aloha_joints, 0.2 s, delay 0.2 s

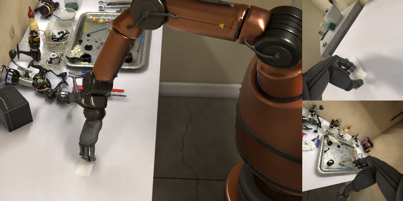R joints -44 69 -32 84 -35 11 63, 590 65 223, 0 0 -100, 100 0 0, 81, tips 13 -10 103, 18 89 104, 3 90 105, -11 90 102. L joints 22 73 -29 75 138 -35 -46, 391 518 21, 5 -6 -100, 58 -81 8, 32, tips 13 -17 105, 17 -62 106, 3 -62 105, -11 -62 102. Torso joints 215. Camera -431 1002 1038, 56 -50 -66, -67 -74 0
[0.387, 1.266, -0.502, 1.313, 2.416, -0.615, -0.804, 0.40, 0.013, -0.017, 0.105, 0.017, -0.062, 0.106, 0.003, -0.062, 0.105, -0.011, -0.062, 0.102, -0.766, 1.197, -0.555, 1.463, -0.606, 0.189, 1.105, 1.00, 0.013, -0.010, 0.103, 0.018, 0.089, 0.104, 0.003, 0.090, 0.105, -0.011, 0.090, 0.102, 0.215]

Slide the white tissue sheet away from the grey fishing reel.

[0.369, 1.291, -0.530, 1.296, 2.466, -0.608, -0.827, 0.40, 0.013, -0.017, 0.105, 0.017, -0.062, 0.106, 0.004, -0.062, 0.105, -0.011, -0.062, 0.102, -0.766, 1.197, -0.556, 1.463, -0.606, 0.188, 1.106, 1.00, 0.013, -0.010, 0.103, 0.018, 0.089, 0.104, 0.003, 0.090, 0.105, -0.011, 0.090, 0.102, 0.215]
